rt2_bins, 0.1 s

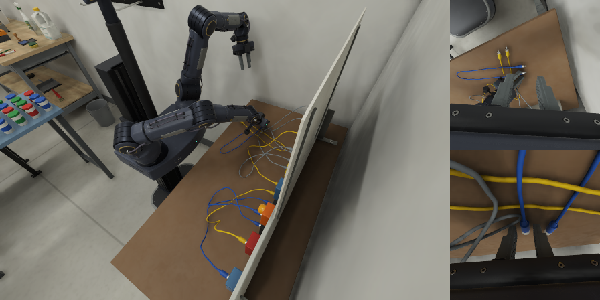R 423 396 820, 9 63 -77, -99 14 0, 25. L 235 519 1083, 25 -14 -96, 50 86 0, 34. Base. Camera 753 -469 1652, -39 53 -76, 85 53 -6

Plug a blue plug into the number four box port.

0 128 128 128 128 128 128 255 128 128 128 128 128 128 175 128 128 128
